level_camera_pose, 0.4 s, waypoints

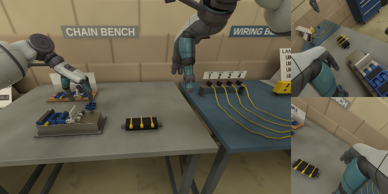R 112 137 372, 0 100 0, -3 0 100, 119, tips 21 -14 152, 30 130 154, 6 130 155. L -306 301 526, 1 100 5, -100 0 6, 44, tips 22 -14 153, 22 -102 155, 9 -55 92. Base. Camera 1250, 0 49 87, 100 0 0
R528534343500600500497500600119t500500500i500500500m500500500 L424575382501600505400500506044t500500500i500500500m500500500 B500500500

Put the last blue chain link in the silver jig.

L424578388507599512416500554044
